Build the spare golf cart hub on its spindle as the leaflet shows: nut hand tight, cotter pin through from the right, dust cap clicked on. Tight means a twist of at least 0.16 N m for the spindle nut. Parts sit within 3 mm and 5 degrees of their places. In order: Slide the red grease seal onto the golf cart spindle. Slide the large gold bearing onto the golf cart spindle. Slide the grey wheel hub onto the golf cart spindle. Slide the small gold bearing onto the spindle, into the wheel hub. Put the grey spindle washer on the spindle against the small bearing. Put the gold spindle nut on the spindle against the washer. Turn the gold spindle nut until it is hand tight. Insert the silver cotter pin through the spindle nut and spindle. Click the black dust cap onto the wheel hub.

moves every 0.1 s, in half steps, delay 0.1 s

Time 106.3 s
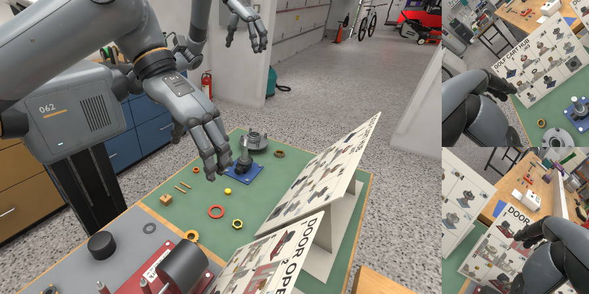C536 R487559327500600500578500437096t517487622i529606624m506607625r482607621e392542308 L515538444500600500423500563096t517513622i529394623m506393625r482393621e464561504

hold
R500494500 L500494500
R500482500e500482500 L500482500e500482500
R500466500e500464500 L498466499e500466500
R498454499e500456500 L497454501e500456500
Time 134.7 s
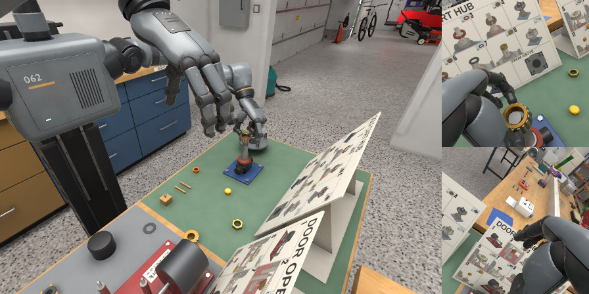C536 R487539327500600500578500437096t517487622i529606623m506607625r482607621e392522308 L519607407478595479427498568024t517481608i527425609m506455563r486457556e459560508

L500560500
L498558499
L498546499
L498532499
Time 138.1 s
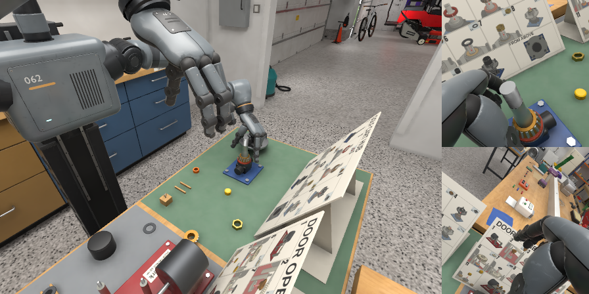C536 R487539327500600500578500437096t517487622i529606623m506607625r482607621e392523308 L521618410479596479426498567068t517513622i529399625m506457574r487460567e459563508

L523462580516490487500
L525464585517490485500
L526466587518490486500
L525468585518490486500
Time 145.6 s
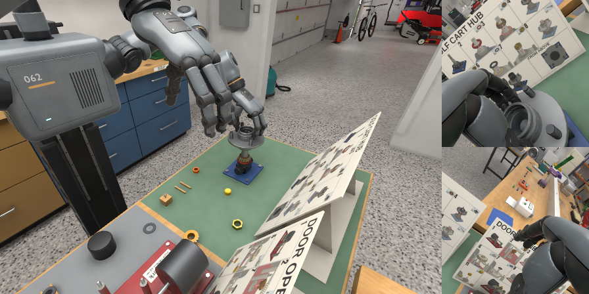C536 R487539327500600500578500437096t517487622i529606623m506607625r482607621e392522308 L519598407500600500418500558049t517487624i527421624m506422624r486458556e463525501

L498530499
L498514499
L497502501
hold
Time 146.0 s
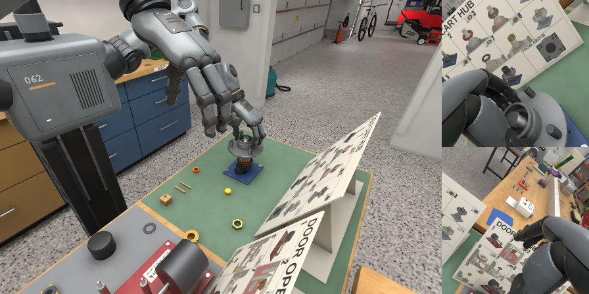C536 R487539327500600500578500437096t517487622i529606624m506607625r482607621e392523308 L519606407500600500418500558049t517487624i526421624m506422624r486458556e464520496

hold
hold
hold
hold
L497494497
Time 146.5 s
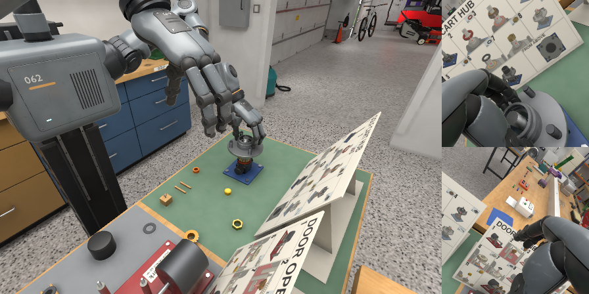C536 R487539327500600500578500437096t517487622i529606623m506607625r482607621e392523308 L519606407500600500418500558049t517487624i526421624m506422624r486458556e464520497

hold
L498496499
hold
hold
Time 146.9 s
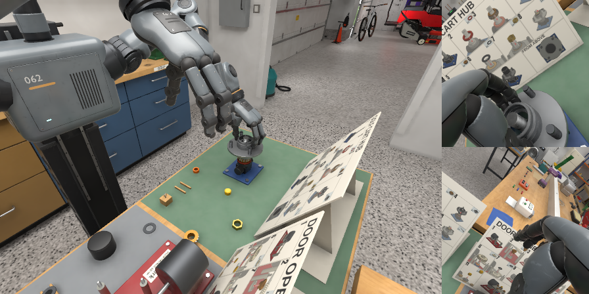C536 R487539327500600500578500437096t517487622i529606623m506607625r482607621e392523308 L519606406500600500418500558049t517487624i526421624m506422624r486458556e464520496

L498502499
L498510499
L498514499
L499514497
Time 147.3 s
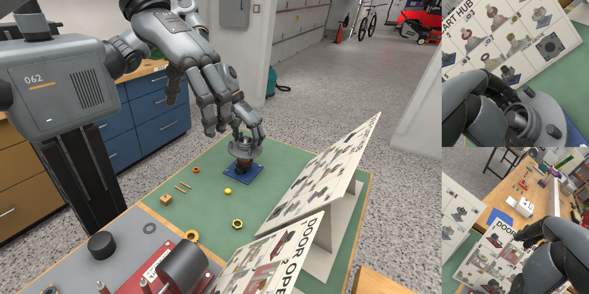C536 R487539327500600500578500437096t517487622i529606624m506607625r482607621e392523308 L519608407500600500418500558049t517487624i526421624m506422624r486458556e465518494

L498514499
L497514501
L497514501
L498512499
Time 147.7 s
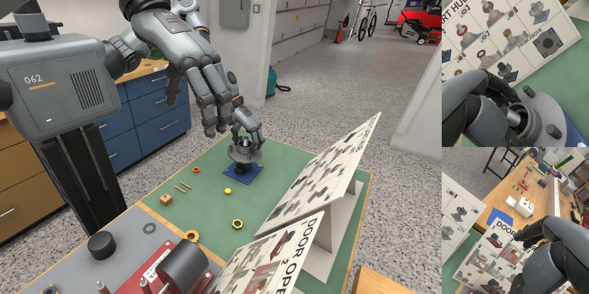C536 R487539327500600500578500437096t517487622i529606624m506607625r482607621e392523308 L519612407500600500418500558049t517487624i527421624m506422624r486458556e466517491

hold
hold
L500504500
L499500502
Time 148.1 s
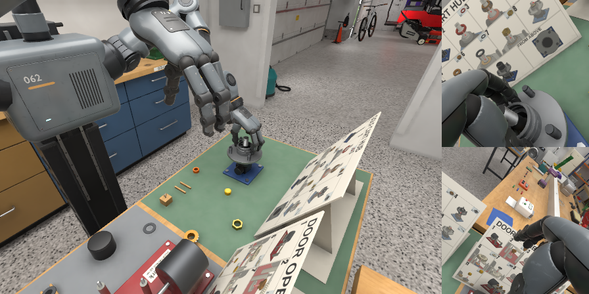C536 R487539328500600500578500437096t517487622i529606623m506607625r482607621e392523308 L519612406500600500418500558049t517487624i526421624m506422624r486458556e466517491

hold
L498500499
hold
hold
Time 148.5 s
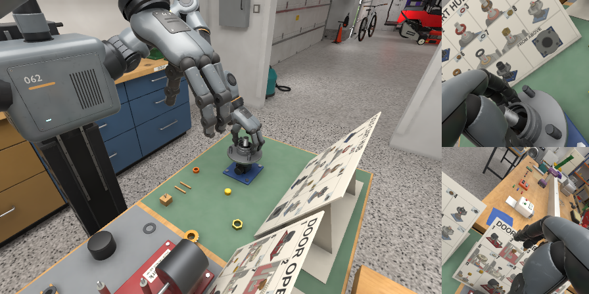C536 R487539327500600500578500437096t517487622i529606624m506607625r482607621e392523308 L519612406500600500418500558049t517487624i526421624m506422624r486458556e466517491

L498504499t502480497i499510499m500511497
Lt501491500i500504500m500504500
L497502501t500501500i500499500m500499500
Lt500501500i500499500m500499500
Lt500501500i500498500m500498500
